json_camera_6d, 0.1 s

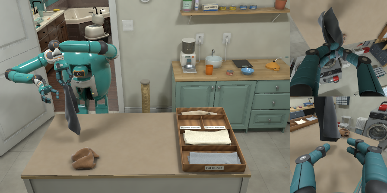R -606 16 1749, 65 58 -50, -75 34 -57, 40, tips 0 -29 145, 12 28 146, -12 28 147. L -471 -75 1602, 26 95 16, 95 -23 -22, 0, tips 0 5 142, 12 -7 145, -12 -8 145. Base. Camera 1878, -3 -87 -48
{"right": {"position": [-0.606, 0.016, 1.749], "rotation": [0.162, -0.742, -0.650, -0.745, 0.340, -0.574], "gripper": 0.040, "thumb": [0.000, -0.029, 0.145], "index": [0.012, 0.028, 0.146], "middle": [-0.012, 0.028, 0.147]}, "left": {"position": [-0.471, -0.075, 1.602], "rotation": [0.173, -0.205, 0.963, 0.950, -0.225, -0.219], "gripper": 0.000, "thumb": [0.000, 0.005, 0.142], "index": [0.012, -0.007, 0.145], "middle": [-0.012, -0.008, 0.145]}, "base": [0.000, 0.000, 0.000]}

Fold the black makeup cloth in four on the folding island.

{"right": {"position": [-0.599, 0.021, 1.756], "rotation": [0.144, -0.751, -0.645, -0.774, 0.321, -0.546], "gripper": 0.040, "thumb": [0.000, -0.030, 0.145], "index": [0.012, 0.027, 0.146], "middle": [-0.012, 0.027, 0.147]}, "left": {"position": [-0.473, -0.073, 1.601], "rotation": [0.047, -0.190, 0.981, 0.954, -0.281, -0.100], "gripper": 0.000, "thumb": [0.000, -0.010, 0.133], "index": [0.012, 0.007, 0.138], "middle": [-0.012, 0.007, 0.138]}, "base": [0.000, 0.000, 0.000]}
